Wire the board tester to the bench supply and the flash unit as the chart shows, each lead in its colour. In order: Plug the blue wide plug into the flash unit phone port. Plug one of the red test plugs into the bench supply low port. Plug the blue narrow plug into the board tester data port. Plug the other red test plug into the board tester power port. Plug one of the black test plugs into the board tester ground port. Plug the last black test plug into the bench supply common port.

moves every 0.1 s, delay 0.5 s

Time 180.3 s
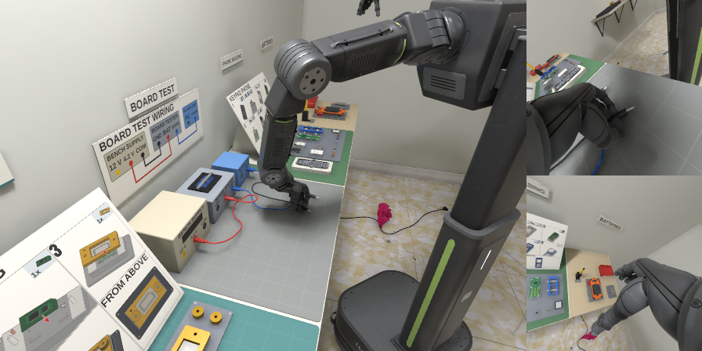C531 R603520581500600500456500590081t513490603i518589604m503589605r489590602l476588586e688489552 L527647439515598486433500425002t514472590i517453592m505462553r491465547l482466543e517535409

L497497488499517500500
L497497488499518500500
L496497487500518500500
L495498487500519500500
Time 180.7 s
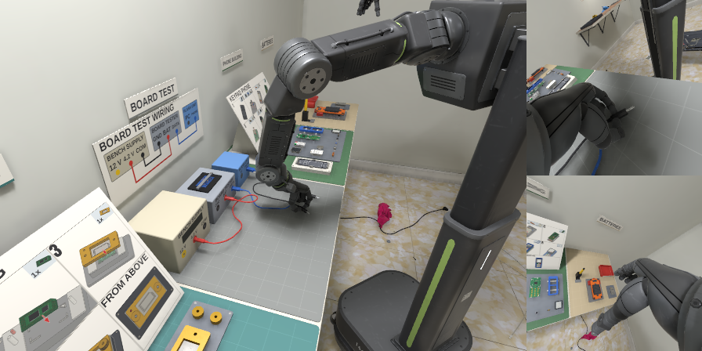C531 R603520581500600500456500590081t513490603i518589604m503589605r489590602l476588586e688489552 L527645435512598484421500439002t515472590i517453592m505462553r491465547l482466543e517535409

L494498488500519500500
L494498488500520500500
L493498489500520500500
L492498489500521501500
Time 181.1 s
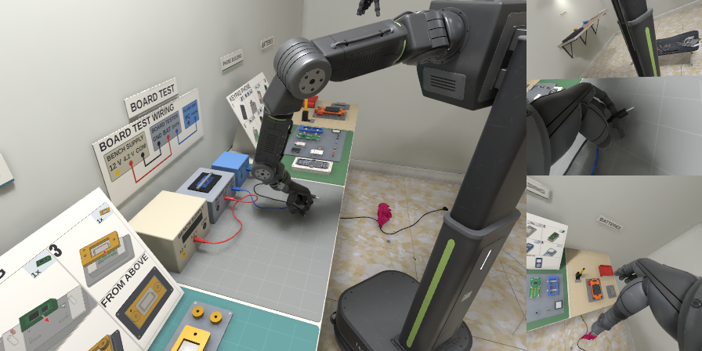C531 R603520581500600500456500590081t513490603i518589604m503589605r489590602l476588586e688489552 L525645431509598481410500456002t515472590i517453592m505462553r491465547l482466543e517535410

L491498489499521501500
L490498489499521500500
L489498490499521500500
L489498491500521500500
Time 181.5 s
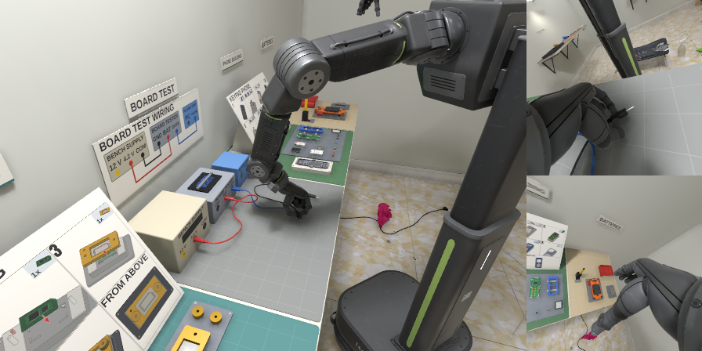C531 R603520581500600500456500590081t513490603i518589604m503589605r489590602l476588586e688489552 L522644427505598480402500478002t515472590i517453592m505462553r491465547l482466543e517535410

L488498492500522501500
L488498492500522501500
L487497493500522500500
L487497494500522500500
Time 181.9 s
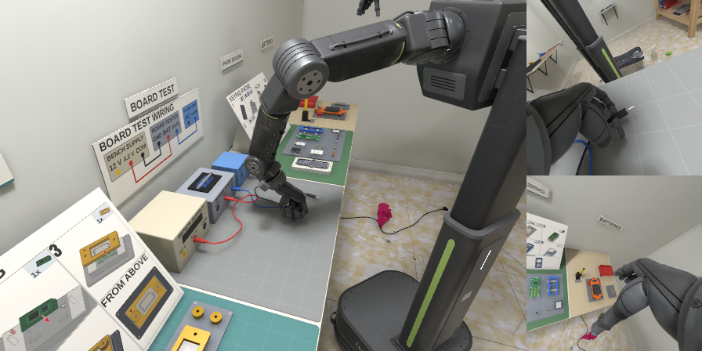C531 R603520581500600500456500590081t513490603i518589604m503589605r489590602l476588586e688489552 L519644423499598479400500503002t515472590i517453592m505462553r491465547l482466543e517535411

L486497495500522500500
L486498496500522501500
L485498497499523501500
L485498498499523501500t502494498i500506497r500499499l500499500
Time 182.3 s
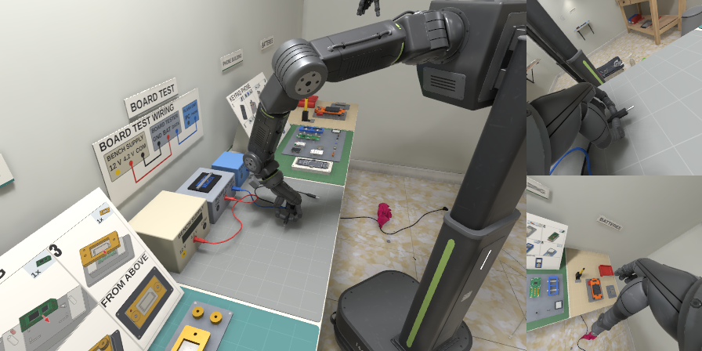C531 R603520581500600500456500590081t513490603i518589604m503589605r489590602l476588586e688489552 L514643420494598481404500528002t515472590i517453592m505462553r491465547l482466543e516536413

L485497499500523500500
L486497499500522500500
L486497500500522500500
L486498500500522501500
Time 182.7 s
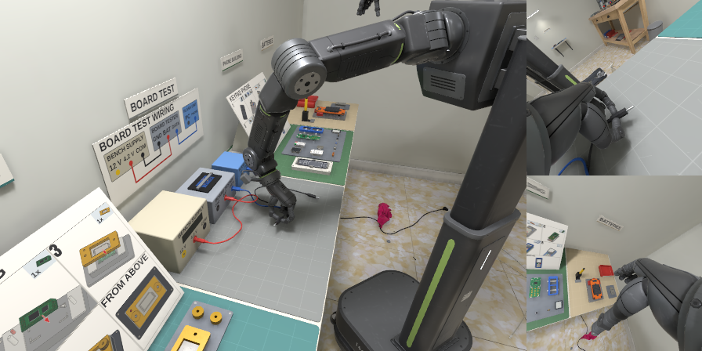C531 R603520581500600500456500590081t513490603i518589604m503589605r489590602l476588586e688489552 L508643419489598483415500552002t515472590i517453592m505462553r491465547l482466543e516536413

L485498501500522501500
L485498501500522501500
L486498502500521501500
L486498502500521500500
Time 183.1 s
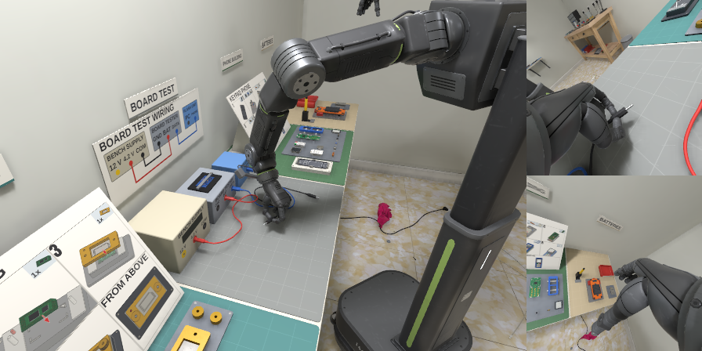C531 R603520581500600500456500590081t513490603i518589604m503589605r489590602l476588586e688489552 L503642419485598486432500573001t516472590i516453592m505462553r491465547l482465543e516536414

L486498503500521500500
L487498503500521500500
L487498503500521501500
L487498503500520501500
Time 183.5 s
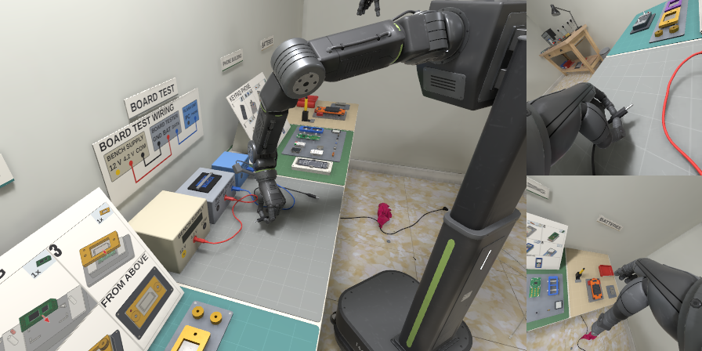C531 R603520581500600500456500590081t513490603i518589604m503589605r489590602l476588586e688489552 L497642419482598491453500588001t516472590i516453592m505462553r491465547l482465543e516536414

L488498503500520501500
L488499503500519501500
L488499503500519500500
L488499504500518500500
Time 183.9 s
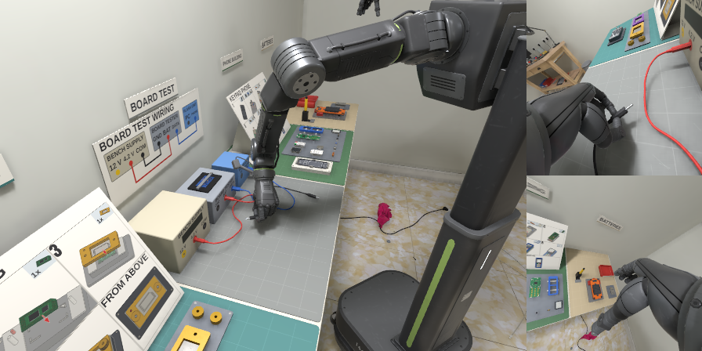C531 R603520581500600500456500590081t513490603i518589604m503589605r489590602l476588586e688489552 L492641421481598496477500597001t516472590i516453592m505462553r491465547l482465543e516536414

L488498504500518500500
L489498504500517501500
L490498503501515501500
L491499504501511501500
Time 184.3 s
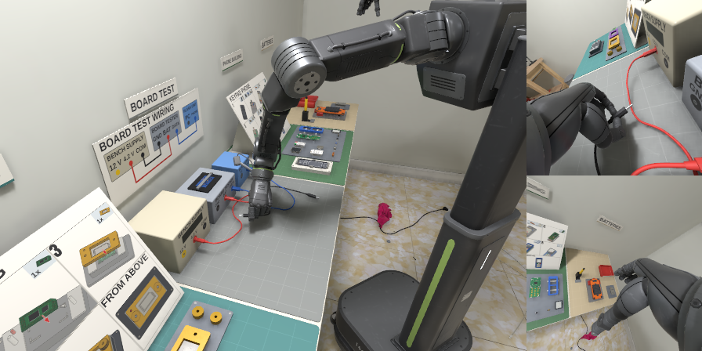C531 R603520581500600500456500590081t513490603i518589604m503589605r489590602l476588586e688489552 L487641422480598500500500600001t516472590i516453592m505462553r491465547l482465543e516535413

L491499503500507500500
L491499504
L491499504
L491499504
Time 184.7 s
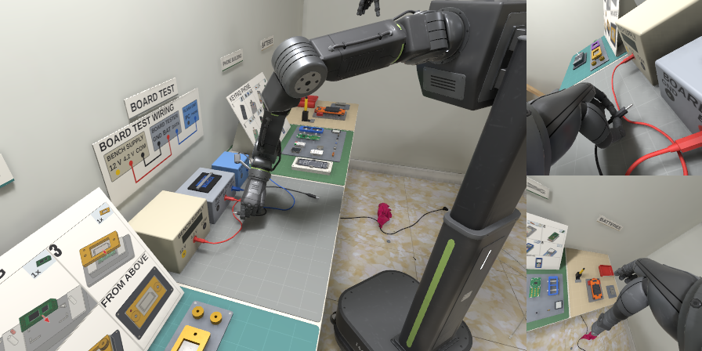C531 R603520581500600500456500590081t513490603i518589604m503589605r489590602l476588586e688489552 L483641424480598504521500598001t516472590i516453592m505462553r491465547l482465543e516535413

L492499503
L492499503
L493499503
L493499503
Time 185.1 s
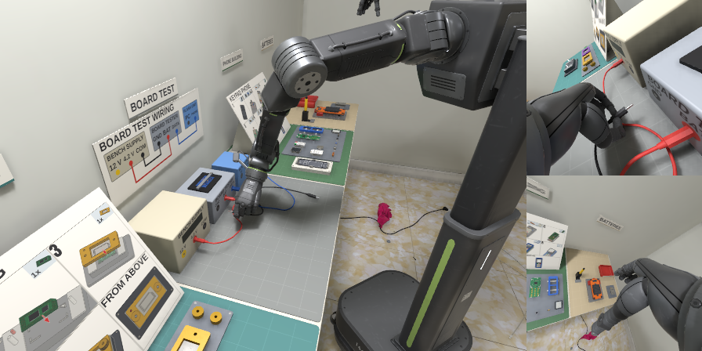C531 R603520581500600500456500590081t513490603i518589604m503589605r489590602l476588586e688489552 L479641426481598506529500596001t516472590i516453592m505462553r491465547l482465543e516535413

L494499502t500494497r500499500
L495499502
hold
hold
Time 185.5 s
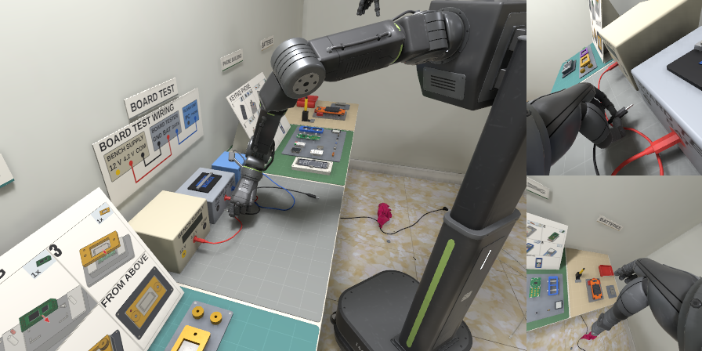C531 R603520581500600500456500590081t513490603i518589604m503589605r489590602l476588586e688489552 L476641427481598506529500596001t516472590i516453592m505462553r491465547l482465543e516536414

hold
hold
hold
hold
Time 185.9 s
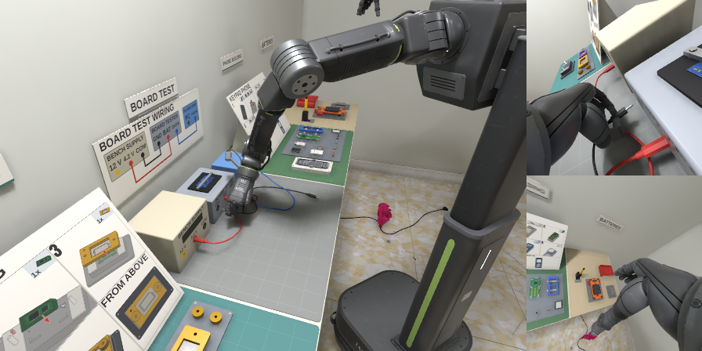C531 R603520581500600500456500590081t513490603i518589604m503589605r489590602l476588586e688489552 L473641428481598506529500596001t516472590i516453592m505462553r492464547l482465543e515536416

hold
L501499500500501500500
L500499500500502500500
L500499500500503499500
L500499499500503498500
L500499500499504498500
L499499500499504498500
L499498500499504498500t499495498
